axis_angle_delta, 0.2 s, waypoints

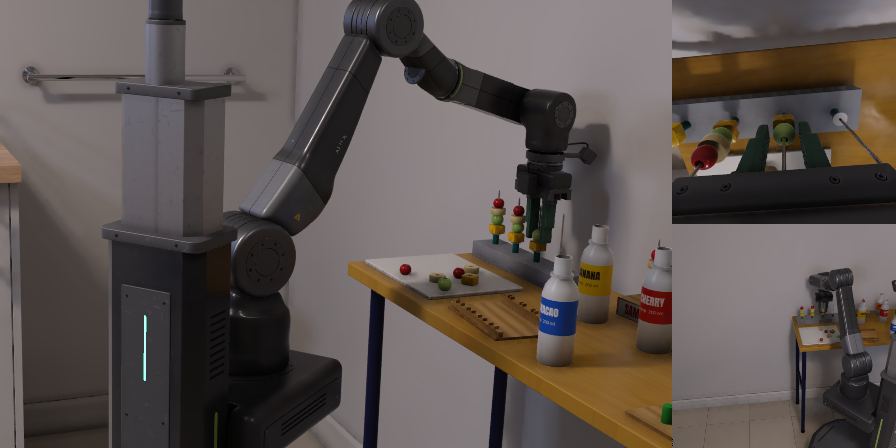R 537 -338 902, 0 0 -100, -65 -76 0, 33. Base. Camera -1405 -838 1352, 88 41 -22, 43 -90 4

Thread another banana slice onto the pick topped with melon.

position: 0.0 0.0 0.0; gripper: 3.3
base: 0.0 0.0 0.0
